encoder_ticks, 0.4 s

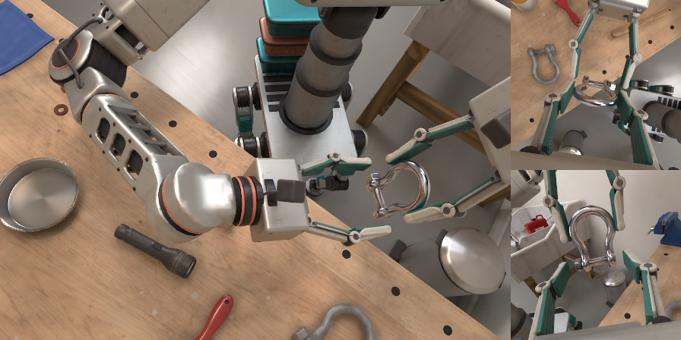R joints 50 51 -40 99 -68 75 97, 535 -148 249, -1 98 -21, 100 1 -1, 91. L joints 109 3 -84 70 -99 100 -51, 540 -110 302, 0 -34 -94, -100 0 0, 72. Torso joints 315. Camera 673 -385 715, -38 15 -91, 14 98 11
2614,2628,1591,3178,1275,2903,3154,91,3286,2081,1088,2843,924,3187,1470,72,315

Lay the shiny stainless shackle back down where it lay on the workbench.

2613,2619,1586,3183,1271,2889,3164,81,3286,2082,1089,2845,925,3187,1471,62,315
